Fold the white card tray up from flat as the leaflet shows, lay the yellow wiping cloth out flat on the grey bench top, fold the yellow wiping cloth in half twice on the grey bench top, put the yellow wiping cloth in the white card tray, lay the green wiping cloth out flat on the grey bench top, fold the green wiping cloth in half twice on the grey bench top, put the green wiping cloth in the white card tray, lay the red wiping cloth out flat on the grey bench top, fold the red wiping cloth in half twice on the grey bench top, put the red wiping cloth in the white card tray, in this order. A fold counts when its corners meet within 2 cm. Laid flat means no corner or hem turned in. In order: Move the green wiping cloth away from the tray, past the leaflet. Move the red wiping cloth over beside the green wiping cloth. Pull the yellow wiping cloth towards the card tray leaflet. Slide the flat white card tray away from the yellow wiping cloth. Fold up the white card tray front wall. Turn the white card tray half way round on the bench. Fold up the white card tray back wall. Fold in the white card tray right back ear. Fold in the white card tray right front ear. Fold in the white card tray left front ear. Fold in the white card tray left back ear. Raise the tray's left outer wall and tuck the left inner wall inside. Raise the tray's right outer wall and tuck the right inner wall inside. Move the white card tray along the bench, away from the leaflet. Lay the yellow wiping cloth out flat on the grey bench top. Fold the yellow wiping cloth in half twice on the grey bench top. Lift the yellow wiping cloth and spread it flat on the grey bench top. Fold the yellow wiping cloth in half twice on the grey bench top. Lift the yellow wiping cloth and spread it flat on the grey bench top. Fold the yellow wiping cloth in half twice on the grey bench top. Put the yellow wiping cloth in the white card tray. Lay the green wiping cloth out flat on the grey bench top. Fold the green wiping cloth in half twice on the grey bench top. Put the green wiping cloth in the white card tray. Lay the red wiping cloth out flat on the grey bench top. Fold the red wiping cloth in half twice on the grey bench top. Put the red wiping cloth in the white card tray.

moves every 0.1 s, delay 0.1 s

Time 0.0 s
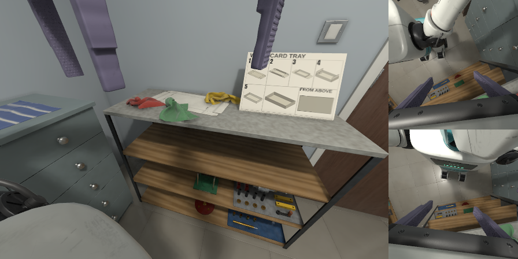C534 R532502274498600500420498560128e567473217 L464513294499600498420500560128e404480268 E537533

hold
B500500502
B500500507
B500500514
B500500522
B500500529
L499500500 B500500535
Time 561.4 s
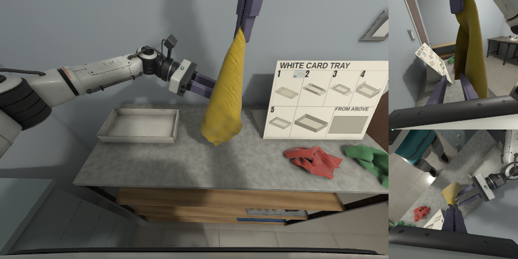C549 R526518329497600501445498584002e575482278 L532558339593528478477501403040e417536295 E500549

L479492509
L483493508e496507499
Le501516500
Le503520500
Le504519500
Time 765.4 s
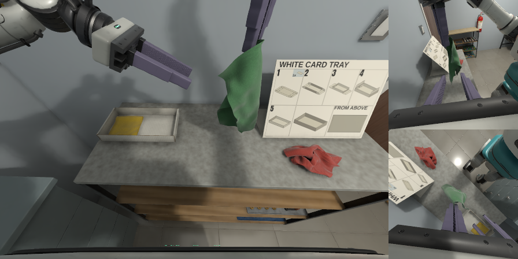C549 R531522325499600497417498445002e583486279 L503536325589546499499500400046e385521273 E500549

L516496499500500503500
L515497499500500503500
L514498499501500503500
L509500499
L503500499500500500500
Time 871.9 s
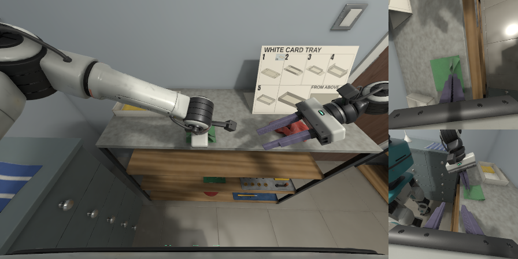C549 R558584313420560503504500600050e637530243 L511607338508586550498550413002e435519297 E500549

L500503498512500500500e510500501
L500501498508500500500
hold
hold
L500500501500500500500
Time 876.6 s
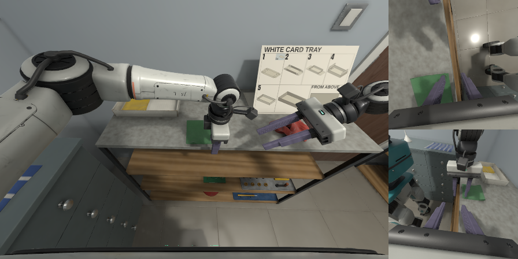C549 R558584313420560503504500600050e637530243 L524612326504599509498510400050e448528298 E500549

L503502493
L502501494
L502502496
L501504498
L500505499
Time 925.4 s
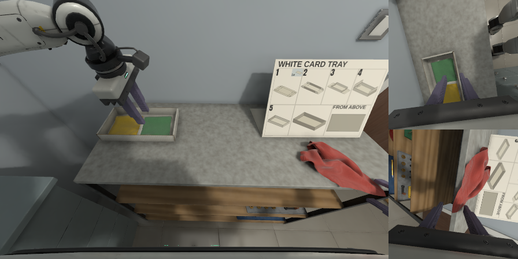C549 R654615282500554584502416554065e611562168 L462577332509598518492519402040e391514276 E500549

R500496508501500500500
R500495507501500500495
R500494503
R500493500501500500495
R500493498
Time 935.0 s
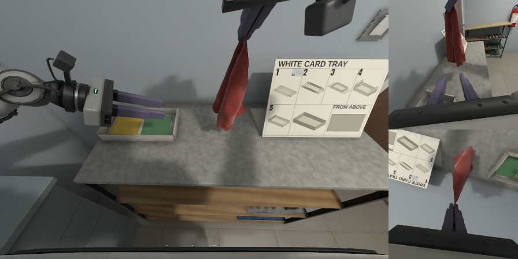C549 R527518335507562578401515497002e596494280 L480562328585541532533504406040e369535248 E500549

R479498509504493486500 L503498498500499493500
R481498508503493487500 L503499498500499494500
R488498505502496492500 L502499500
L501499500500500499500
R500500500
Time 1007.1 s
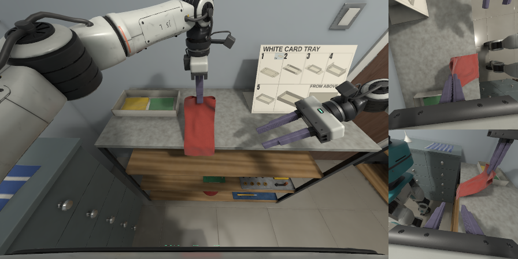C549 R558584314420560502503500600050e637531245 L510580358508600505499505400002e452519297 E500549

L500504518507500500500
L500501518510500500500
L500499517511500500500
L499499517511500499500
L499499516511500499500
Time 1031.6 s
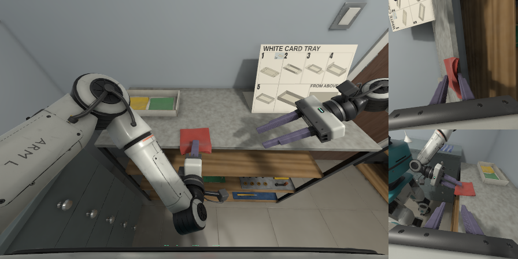C549 R558583314420560502503500600050e637531245 L506607325508533594499594467030e457537297 E500549

hold
L500500499
hold
hold
hold
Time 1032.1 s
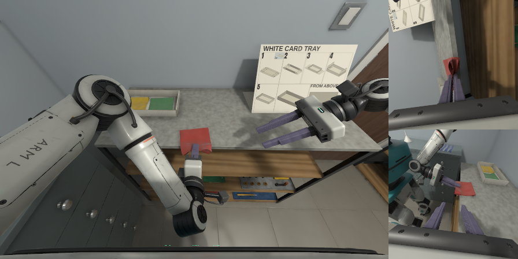C549 R558583314420560502503500600050e637531245 L506607324508533594499594467004e457538297 E500549

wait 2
L500491502497500500500
Re500500501 L500481503495500500500e492471502
L500476504493500500500e493461500
L500476505493500500500
L500476505491500500500
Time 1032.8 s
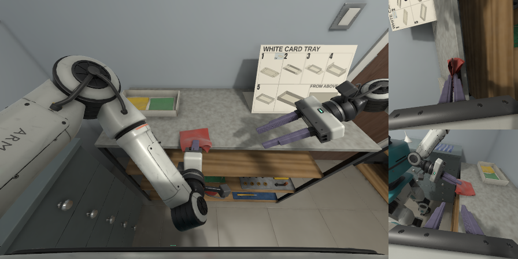C549 R558584314420560502503500600050e637531245 L506601326508539592499592461004e455528298 E500549

L500476504490500500500
L501476504490500500500
L501477504490500500500
L501478505489500500500
L501479505489500500500
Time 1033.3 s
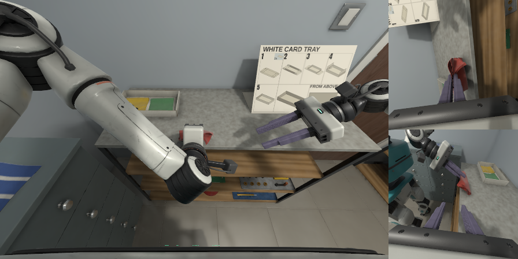C549 R558584314420560502503500600050e637531245 L506589328508555583499583445004e442513296 E500549

L501480505489500500500
L500481505489500500500e480491494
L500481505489500500500
L499481505490500500500
L499481504490500500500
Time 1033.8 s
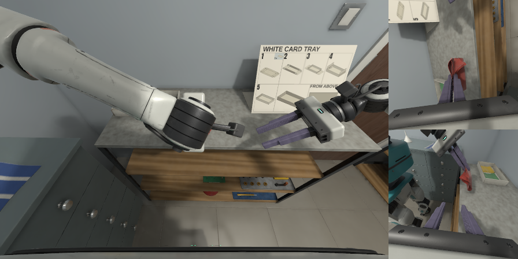C549 R558584314420560502503500600050e637531245 L506578331508572569499570428004e430506293 E500549

L499482503490500500500
L500489501494500500500
L500497500498500500500
hold
hold
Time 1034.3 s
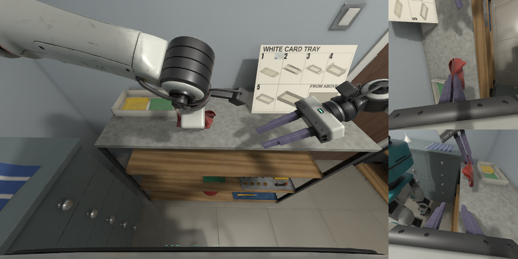C549 R558584314420560502503500600050e637531245 L506572332508580559499560420004e426503291 E500549

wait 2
L500500500 B501500500
B507500500
B520500500
B535500500
B547500500
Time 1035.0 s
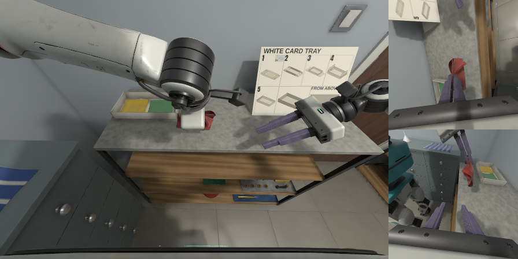C549 R558583315420560503503500600050e637532243 L506571333508580560499560420004e426503290 E500549

B554500500
B555500500
B550500500
B540500500
B526500500
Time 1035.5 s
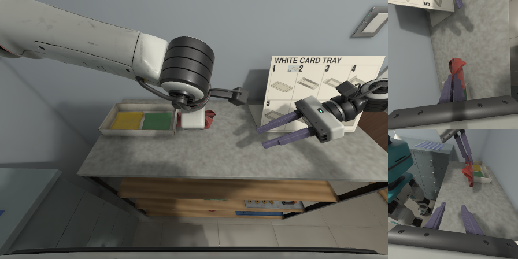C549 R558584314420560502503500600050e637531242 L506572332508580559499559420004e426503288 E500549

B511500500
hold
hold
hold
hold
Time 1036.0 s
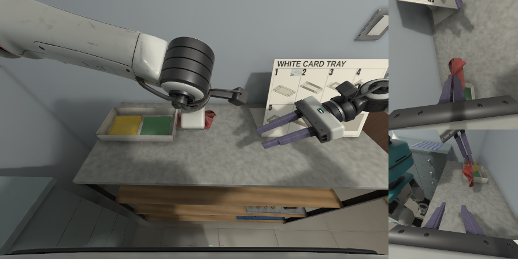C549 R558584314420560502503500600050e637531245 L506572333508580560499560420004e426503291 E500549

hold
hold
hold
hold
hold
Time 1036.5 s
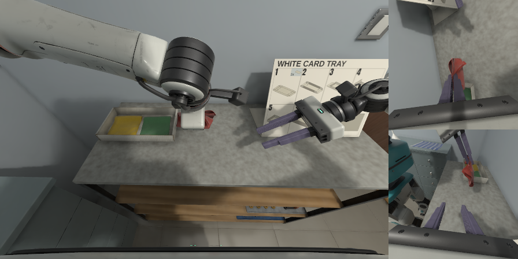C549 R558584314420560502503500600050e637531245 L506572333508580560499560420004e426503291 E500549

hold
hold
hold
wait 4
L489495505497501500500
L478491511495502500500
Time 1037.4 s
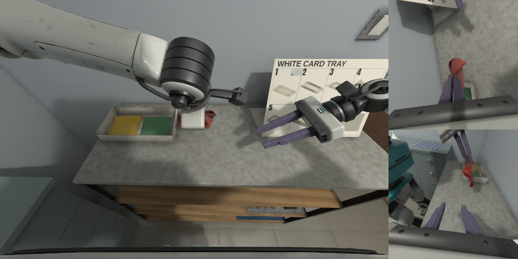C549 R558584314420560502503500600050e637531245 L506572332508580560499560420004e426503291 E500549

L474490514494502500500
L476491514494502500500
L477493513494503500500
L476496512494502501500
L474498513495501501500
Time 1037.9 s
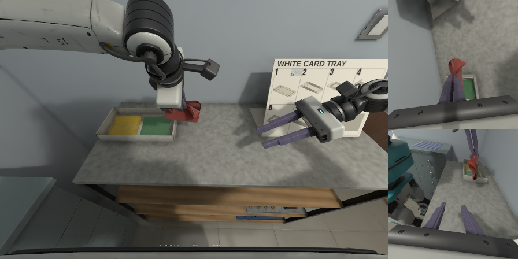C549 R558584314420560502503500600050e637531245 L495568338510585551496552415004e412505287 E500549

L473500515496501500500
L473501516496501500500
L473501516496501501500
L474500516497501501500
L475501516497501500500
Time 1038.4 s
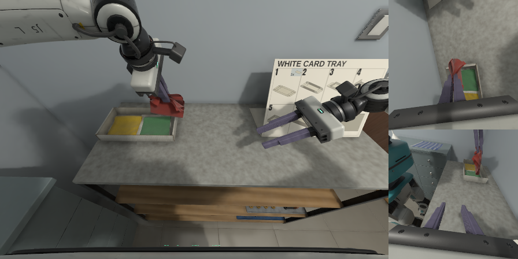C549 R558584314420560502503500600050e637531245 L479568347511590543493543410004e403508283 E500549

L477502516496501500500
L479502516496500501500
L482502518497500501500e501501501
L486503519497501501500
L490506522496501501500
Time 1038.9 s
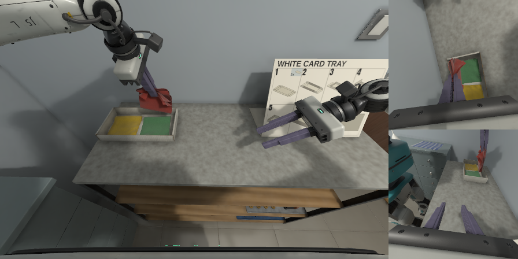C549 R558584314420560502503500600050e637531245 L467569356511593536491537408004e399511282 E500549

L494511523495500501500
L496516521494500500500
L496519516495500500500
L498520509496500501500
L499519502496500501500
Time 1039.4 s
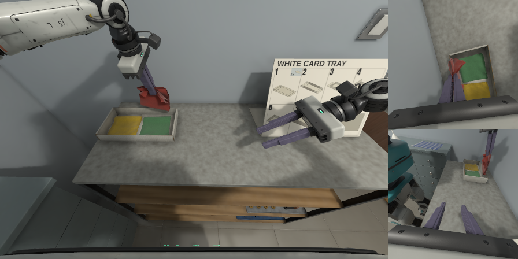C549 R558584314420560502503500600050e637531244 L464576367511596526490527404004e407515288 E500549

L500511499
hold
hold
hold
hold
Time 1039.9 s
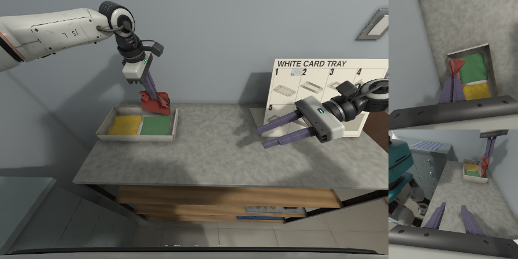C549 R558584314420560502503500600050e637531245 L464581367510597523490524403004e408518289 E500549

L500500500
hold
hold
L500500499
hold
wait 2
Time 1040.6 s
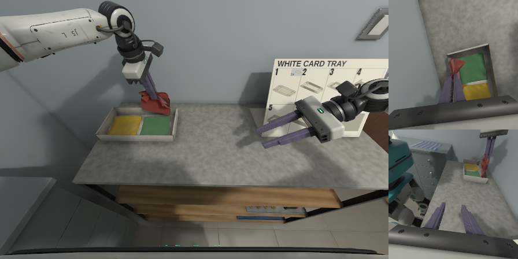C549 R558584314420560502503500600050e637531245 L463581367510597523490524403004e408518289 E500549

hold
L502501500499501500500
L505503500499502500500
L505504499499502500500
L503504499499502500500
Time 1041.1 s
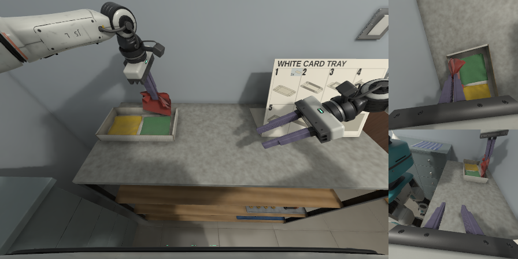C549 R558584314420560502503500600050e637531245 L465582367510597522488523403004e409518290 E500549

L501505499498501500500
L500506498
L500507497499500500500
L500507496499500500500
L499508495498500500500
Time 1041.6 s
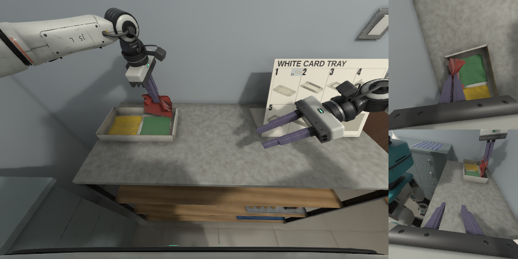C549 R558584314420560502503500600050e637531245 L465585366511597520487521403004e410519290 E500549

L499508494497500501500
L499509493496500501500
L498510491496500500500
L498511490497500500500
L498510491497500500500
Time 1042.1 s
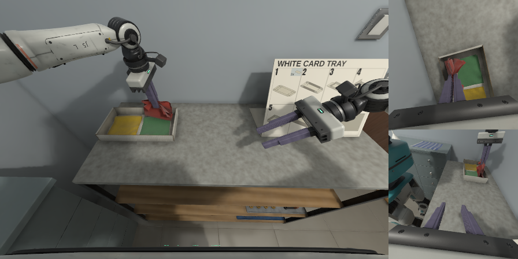C549 R558584314420560502503500600050e637531245 L465590362510599514487515402004e409521291 E500549

L499506494
hold
hold
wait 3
L500503497
L499506494499500501500
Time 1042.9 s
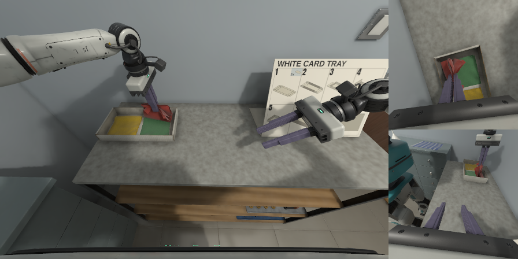C549 R558584314420560502503500600050e637531245 L464592359510599512487513402004e408522290 E500549

L499508492498500501500
L499508492498500500500
L499509492498500500500
L498509492498500500500
L498509492
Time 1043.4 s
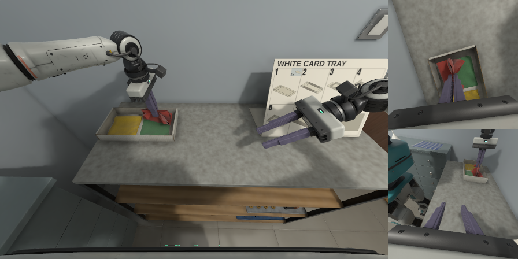C549 R558584314420560502503500600050e637531245 L464597355509599509487510401004e407524290 E500549

L498509492
L499510492500499500500
L499510492
L499506495500499500500e497498498
L500502498
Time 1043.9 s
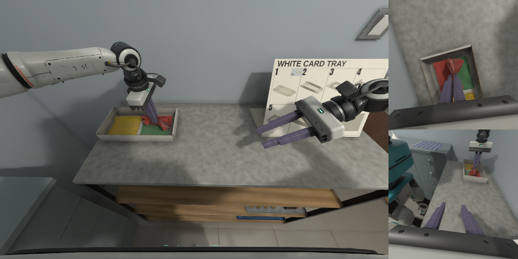C549 R558584314420560502503500600050e637531245 L463602351509599509488510401004e404526288 E500549

hold
hold
hold
L500503498
L500507496501500500500
L500508495
